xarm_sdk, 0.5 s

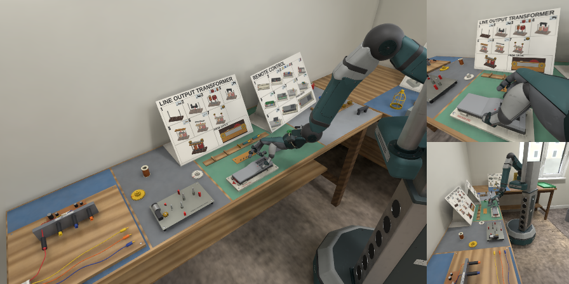R 9 622 68, -53 49 -70, 67 75 2, 42, tips 15 8 124, 15 85 125, 6 44 75. Base. Camera -790 553 785, 76 23 -61, 25 -97 -6
arm.set_servo_cartesian([9.3, 622.5, 67.6, 178.6, -45.7, 139.2])
arm.set_gripper_position(369)
arm.move_thumb(15.4, 8.0, 124.2)
arm.move_index(15.4, 85.3, 125.1)
arm.move_middle(5.7, 44.2, 74.7)
base.move(0.0, 0.0, 0.0)

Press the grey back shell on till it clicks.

arm.set_servo_cartesian([5.4, 611.5, 79.4, 175.7, -39.2, 145.9])
arm.set_gripper_position(141)
arm.move_thumb(15.4, 25.4, 124.3)
arm.move_index(15.4, 64.6, 125.3)
arm.move_middle(5.8, 44.1, 74.6)
base.move(0.3, 0.0, 0.0)
